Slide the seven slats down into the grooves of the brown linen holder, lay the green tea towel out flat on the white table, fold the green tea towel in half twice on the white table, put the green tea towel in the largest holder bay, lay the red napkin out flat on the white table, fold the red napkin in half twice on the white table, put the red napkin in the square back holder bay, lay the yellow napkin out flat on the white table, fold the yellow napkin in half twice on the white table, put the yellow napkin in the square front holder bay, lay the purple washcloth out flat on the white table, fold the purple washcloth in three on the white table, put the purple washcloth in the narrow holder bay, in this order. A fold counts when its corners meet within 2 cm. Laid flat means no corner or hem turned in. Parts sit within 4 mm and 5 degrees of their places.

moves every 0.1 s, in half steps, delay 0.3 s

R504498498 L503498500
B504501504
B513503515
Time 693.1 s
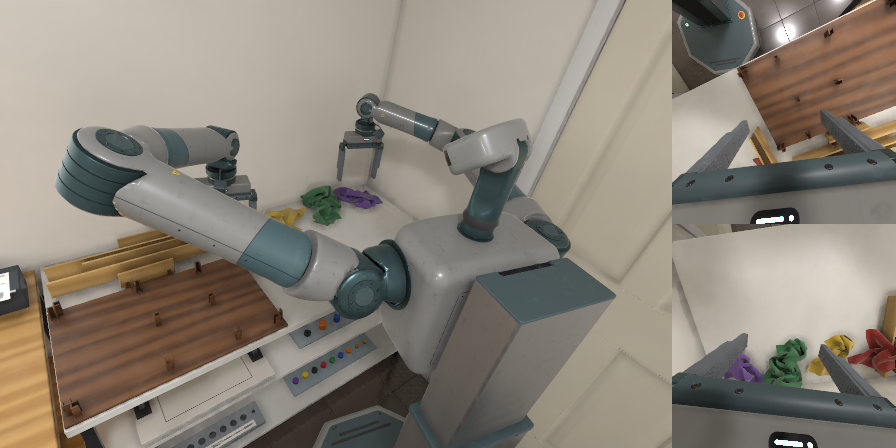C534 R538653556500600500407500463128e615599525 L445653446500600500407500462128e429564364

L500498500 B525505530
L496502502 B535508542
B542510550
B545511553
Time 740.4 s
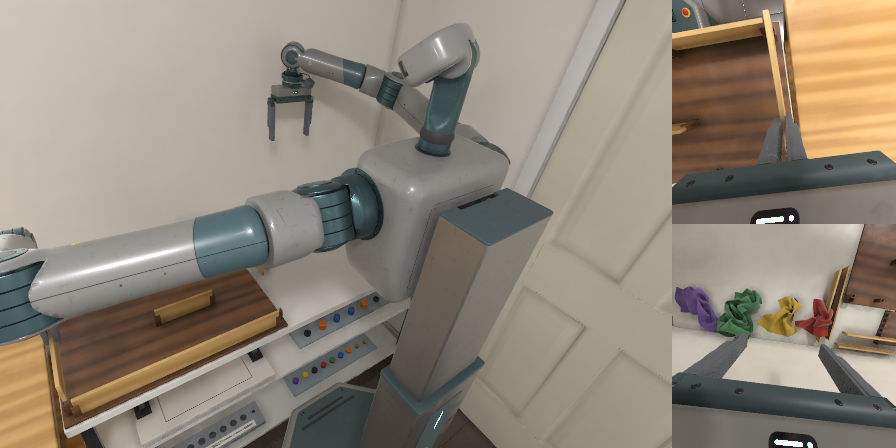C534 R473623562500600500420500440128e556570552 L359693387500600499420499440007e413592330

L502506497
L504506498
L503506500
L503506500
L503508500
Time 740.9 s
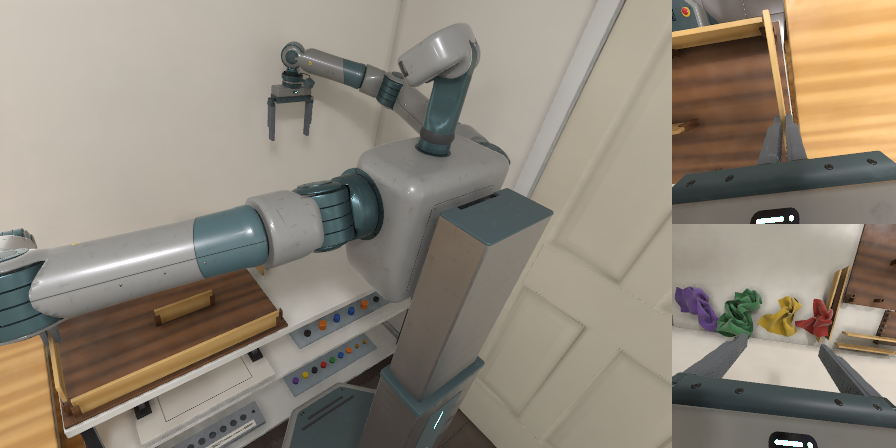C534 R473623562500600500420500440128e557570552 L359694387500600499421499439007e413592330

L503508500
L503508500
L503506500
L503504500
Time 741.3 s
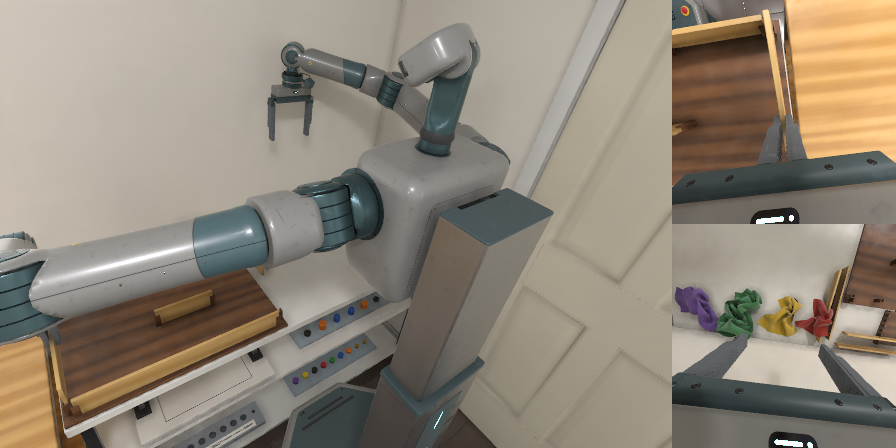C534 R473623562500600500420500440128e557570552 L359696387500600499421499439007e413593331

hold
hold
hold
L503504500
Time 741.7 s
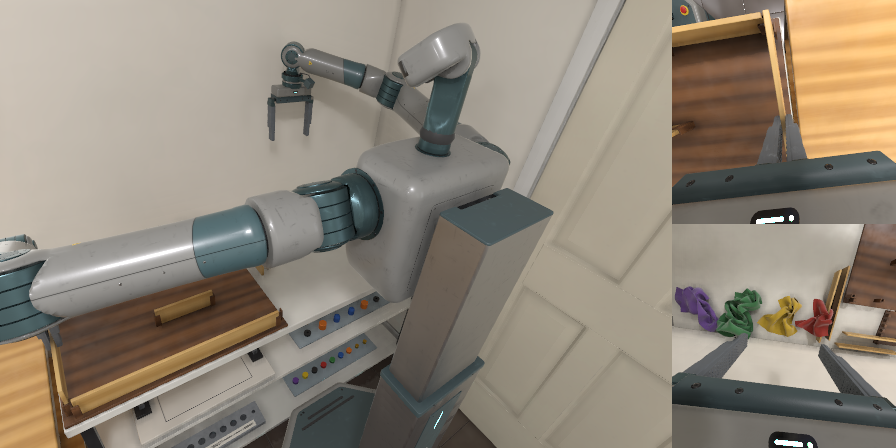C534 R473623562500600500420500440128e556570552 L359698387500600499421499439007e412593331

L503514500
L503520500
L503522500
L503520500
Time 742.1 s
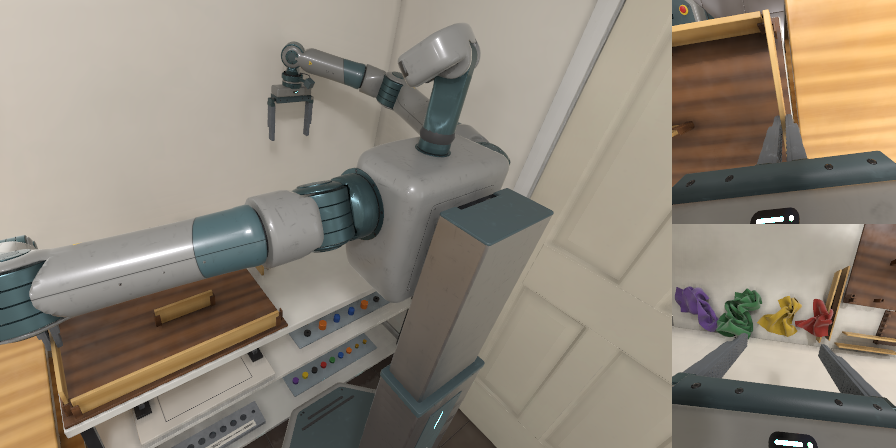C534 R473623562500600500420500440128e556570552 L359698387500600499421499439007e412593331

L503520500
L503516500
L503512500
L503508500
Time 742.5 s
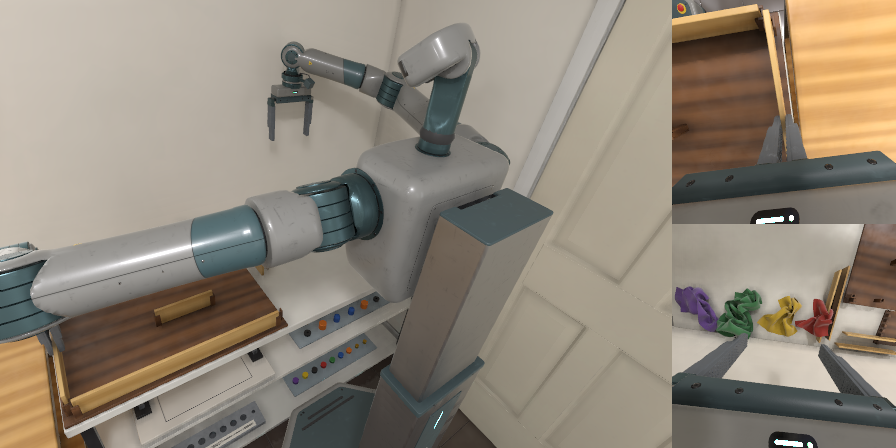C534 R473623562500600500420500440128e556570552 L359703387500600499421499439007e412595333

L503506500
hold
hold
hold
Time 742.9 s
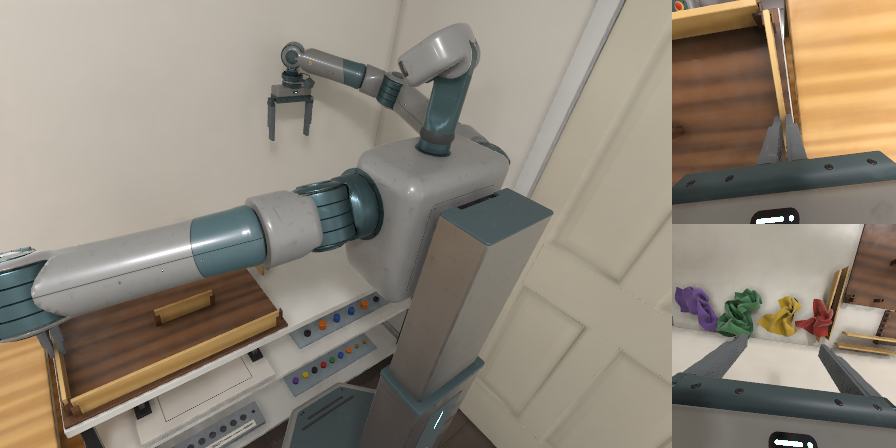C534 R473623562500600500420500440128e557570552 L359705387500600499421499439007e411596334

L503502500500500500509
L503502500500500500514
L503500500500500500509
L503494500500500500503
L503486500
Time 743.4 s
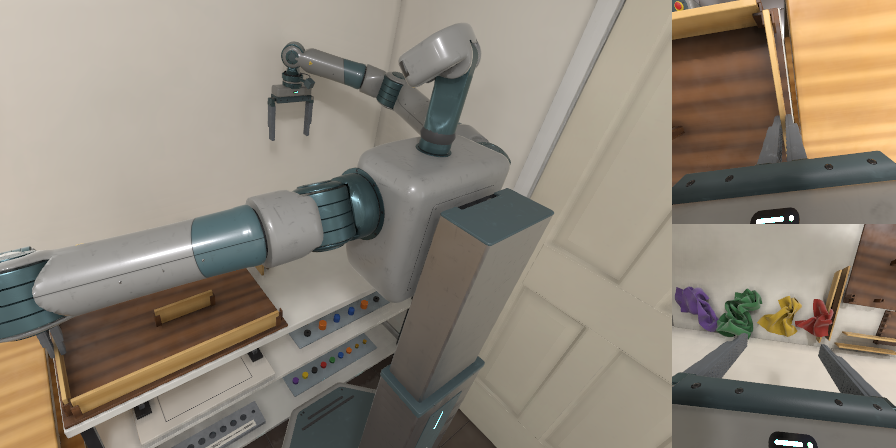C534 R473623562500600500420500440128e556570552 L359705387500600499421499439007e411596334

L503478500
L503464500
L501450498
L501446498
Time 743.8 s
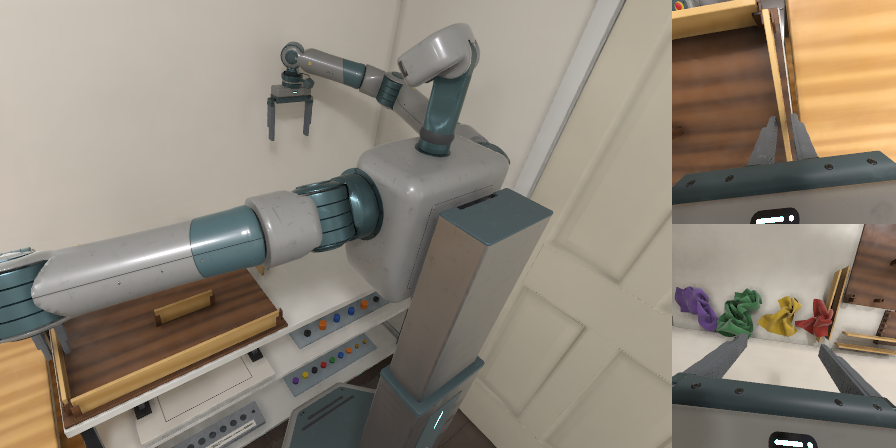C534 R473623562500600500420500440128e556570552 L359705387500600499421499439024e411596334

L504452498
L504468498
hold
hold
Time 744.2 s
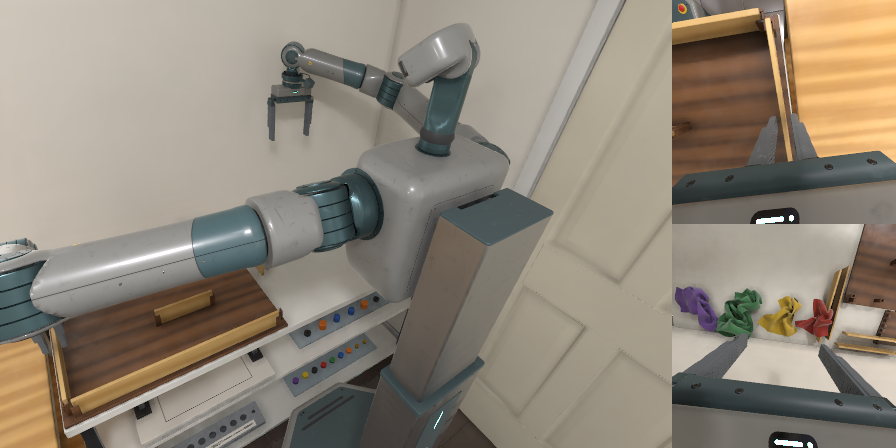C534 R473623562500600500420500440128e556570552 L358699387500600499421499439024e412593331

hold
L503496510500506500500
L505496524500512500500
L506496545500520500500
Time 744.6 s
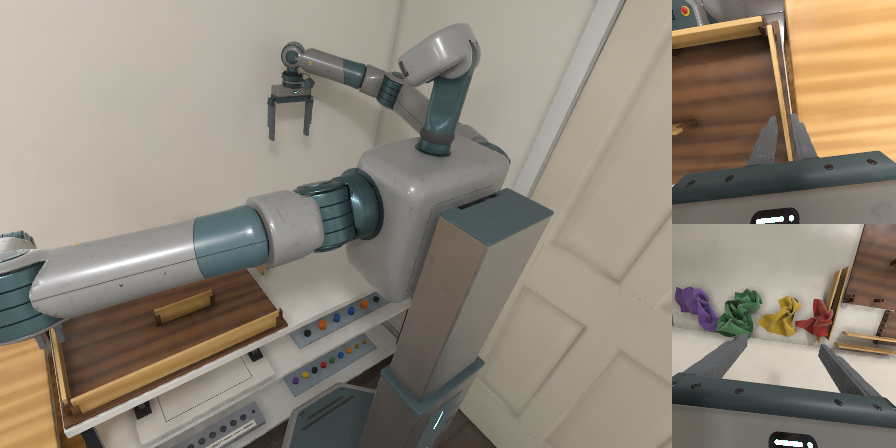C534 R473623562500600500420500440128e556570552 L358695387500600499421499439024e413592330

L505496562500528500500e477512543
L505496576500536500500
L502496582500540500500
L504496586500542500500
